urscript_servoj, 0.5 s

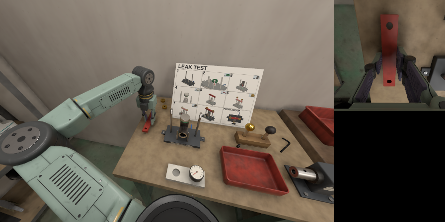R joints -79 102 82 107 76 95 -28, 656 198 33, 0 0 -100, -1 -100 0, 28. Torso joints 606. Base. Head 11 41. Camera 239 17 483, 74 15 -66, 20 -98 0
servoj([-1.3853, 1.7737, 1.4245, 1.8593, 1.3324, 1.6497, -0.4852])
rq_move(196)
set_torso([0.606])
set_base([0.000, 0.000, 0.0000])
set_head([0.1996, 0.7213])

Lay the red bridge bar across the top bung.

servoj([-1.3834, 1.8855, 1.3138, 1.7885, 1.2006, 1.7385, -0.5747])
rq_move(255)
